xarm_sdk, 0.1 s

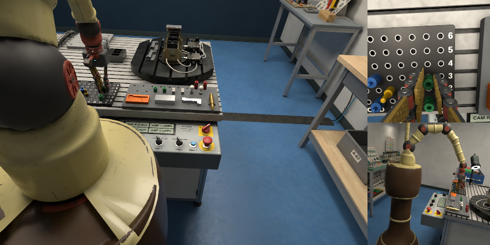R 637 14 947, 1 1 -100, -23 -97 -1, 16. Base. Camera -250 -154 1505, 72 -18 -67, -21 -98 4
arm.set_servo_cartesian([636.8, 14.4, 946.9, -179.6, -0.2, -13.3])
arm.set_gripper_position(101)
base.move(0.0, 0.0, 0.0)

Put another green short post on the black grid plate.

arm.set_servo_cartesian([636.0, 15.0, 943.1, -179.6, -0.3, -13.3])
arm.set_gripper_position(0)
base.move(-0.1, -0.1, 0.0)
